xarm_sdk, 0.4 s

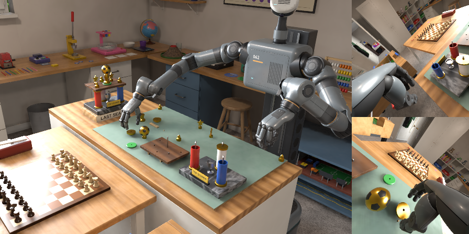R 627 -450 66, 1 1 -100, 100 2 2, 59, tips 16 9 124, 27 84 125, 6 85 124, -13 41 67. L 580 312 251, 0 0 -100, -97 26 0, 20, tips 17 -29 123, 25 -65 125, 6 -65 124, -13 -40 67. Base. Camera 1521 832 799, -63 -67 -40, -73 68 2
right.set_servo_cartesian([627.0, -449.9, 65.8, 179.1, -0.4, 91.1])
right.set_gripper_position(519)
right.move_thumb(16.4, 9.3, 123.6)
right.move_index(27.0, 84.2, 124.8)
right.move_middle(5.6, 84.6, 124.4)
right.move_ring(-13.1, 40.5, 66.7)
left.set_servo_cartesian([580.2, 311.6, 251.0, -179.9, 0.3, -105.2])
left.set_gripper_position(175)
left.move_thumb(16.8, -28.7, 123.3)
left.move_index(25.1, -65.0, 124.8)
left.move_middle(5.6, -64.9, 124.2)
left.move_ring(-13.1, -40.2, 66.5)
base.move(0.0, 0.0, 0.0)

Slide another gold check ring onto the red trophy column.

right.set_servo_cartesian([628.0, -450.4, 62.9, 179.1, -0.1, 90.9])
right.set_gripper_position(510)
right.move_thumb(16.9, 10.8, 123.6)
right.move_index(27.3, 83.8, 124.8)
right.move_middle(5.6, 84.7, 124.5)
right.move_ring(-13.2, 40.7, 66.1)
left.set_servo_cartesian([580.1, 311.8, 251.0, -179.9, 0.3, -105.2])
left.move_thumb(16.9, -28.0, 123.6)
left.move_index(25.4, -65.0, 124.8)
left.move_middle(5.6, -64.1, 124.4)
left.move_ring(-13.3, -40.5, 66.9)
